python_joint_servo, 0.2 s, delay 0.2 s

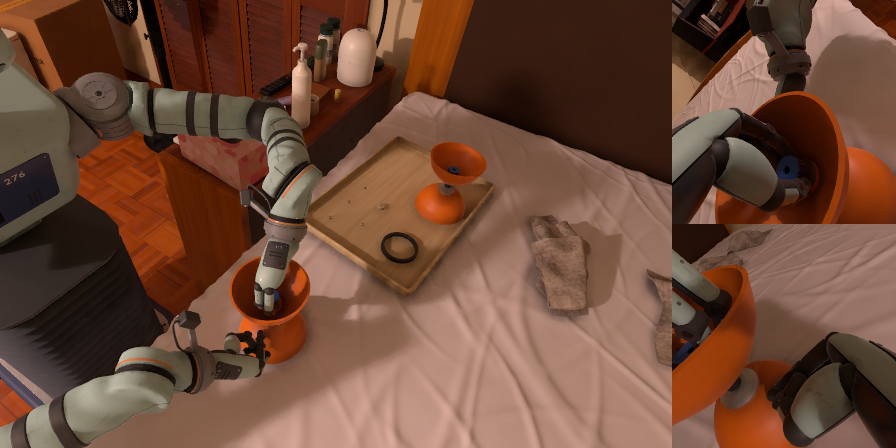R joints 82 35 -55 89 -124 47 -105, 610 101 50, -27 85 -46, 94 13 -33, 0, tips 18 37 67, 15 39 104, 5 37 62. L joints 85 63 -44 96 121 -84 5, 605 143 114, 0 1 -100, -37 93 1, 19, tips 15 -24 104, 18 -55 105, 4 -56 105. Torso joints 79. Base. Camera 837 -127 687, -29 61 -74, 85 52 9
right.servo_j([1.425, 0.618, -0.967, 1.550, -2.166, 0.828, -1.831])
right.gripper.move(0.000)
right.move_thumb(0.018, 0.037, 0.067)
right.move_index(0.015, 0.039, 0.104)
right.move_middle(0.005, 0.037, 0.062)
left.servo_j([1.483, 1.094, -0.759, 1.673, 2.104, -1.474, 0.093])
left.gripper.move(0.019)
left.move_thumb(0.015, -0.024, 0.104)
left.move_index(0.018, -0.055, 0.105)
left.move_middle(0.004, -0.056, 0.105)
torso.move(0.079)
base.move(0.000, 0.000, 0.000)

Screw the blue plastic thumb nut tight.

right.servo_j([1.423, 0.614, -0.971, 1.547, -2.169, 0.828, -1.830])
right.move_thumb(0.018, 0.037, 0.068)
right.move_index(0.013, 0.051, 0.106)
left.servo_j([1.580, 0.923, -0.772, 1.314, 2.571, -1.939, -0.474])
left.gripper.move(0.005)
left.move_thumb(0.012, -0.032, 0.102)
left.move_index(0.018, -0.049, 0.104)
left.move_middle(0.004, -0.053, 0.104)
